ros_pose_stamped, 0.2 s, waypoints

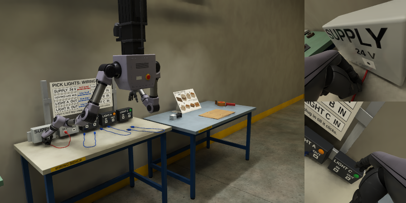R 385 -270 245, 0 0 -100, 100 0 0, 96, tips 15 -12 123, 26 105 124, 5 106 125, -16 106 122, -40 102 103. L 456 550 16, 18 -9 -98, -48 -88 -1, 0, tips 15 -39 125, 21 -49 125, 5 -50 125, -11 -40 67, -27 -37 59. Base. Camera -1440 1149 677, 72 -66 -19, -68 -73 -3
right_pose: {position: {x: 0.3849, y: -0.2700, z: 0.2447}, orientation: {x: -0.707, y: -0.707, z: 0.000, w: 0.000}}
right_gripper: {position: 0.0960}
right_thumb: {thumb_x: 0.0150, thumb_y: -0.0121, thumb_z: 0.1230}
right_index: {index_x: 0.0259, index_y: 0.1055, index_z: 0.1244}
right_middle: {middle_x: 0.0050, middle_y: 0.1064, middle_z: 0.1253}
right_ring: {ring_x: -0.0161, ring_y: 0.1062, ring_z: 0.1217}
right_little: {little_x: -0.0397, little_y: 0.1020, little_z: 0.1032}
left_pose: {position: {x: 0.4562, y: 0.5496, z: 0.0164}, orientation: {x: 0.964, y: -0.246, z: 0.101, w: 0.023}}
left_gripper: {position: 0.0000}
left_thumb: {thumb_x: 0.0150, thumb_y: -0.0387, thumb_z: 0.1248}
left_index: {index_x: 0.0206, index_y: -0.0488, index_z: 0.1248}
left_middle: {middle_x: 0.0050, middle_y: -0.0497, middle_z: 0.1248}
left_ring: {ring_x: -0.0113, ring_y: -0.0401, ring_z: 0.0666}
left_little: {little_x: -0.0270, little_y: -0.0375, little_z: 0.0594}
base: {forward: 0.0000, left: 0.0000, turn_left: 0.000}

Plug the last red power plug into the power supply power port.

right_pose: {position: {x: 0.3847, y: -0.2702, z: 0.2448}, orientation: {x: -0.707, y: -0.707, z: 0.000, w: 0.000}}
right_thumb: {thumb_x: 0.0150, thumb_y: -0.0120, thumb_z: 0.1231}
right_index: {index_x: 0.0259, index_y: 0.1054, index_z: 0.1244}
right_ring: {ring_x: -0.0161, ring_y: 0.1062, ring_z: 0.1218}
left_pose: {position: {x: 0.4532, y: 0.5486, z: 0.0154}, orientation: {x: 0.963, y: -0.245, z: 0.104, w: 0.026}}
left_thumb: {thumb_x: 0.0150, thumb_y: -0.0447, thumb_z: 0.1248}
left_index: {index_x: 0.0200, index_y: -0.0466, index_z: 0.1239}
left_middle: {middle_x: 0.0050, middle_y: -0.0467, middle_z: 0.1258}
left_ring: {ring_x: -0.0113, ring_y: -0.0402, ring_z: 0.0666}
left_little: {little_x: -0.0273, little_y: -0.0374, little_z: 0.0595}
base: {forward: 0.0001, left: 0.0000, turn_left: 0.000}
